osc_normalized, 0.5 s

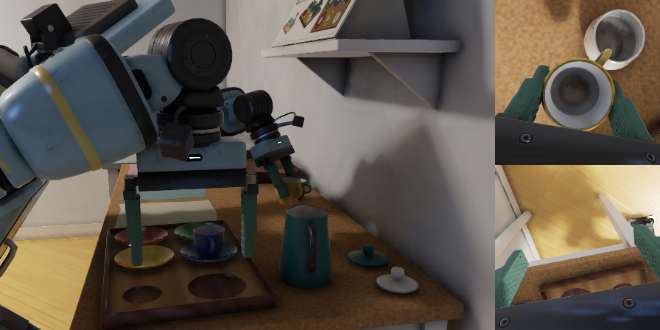R 392 -531 181, 0 0 -100, -100 0 0, 110. L 657 -4 104, 35 -31 -88, -67 -74 -1, 58. Base. Camera 352 -1037 378, 19 96 -20, 98 -20 0

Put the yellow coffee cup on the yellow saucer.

[0.000, 0.000, 0.000, 0.000, 0.000, 0.000, -1.00, -0.578, -0.269, 0.023, -0.010, -0.006, -0.157, 0.04, 0.000, 0.000, 0.000]
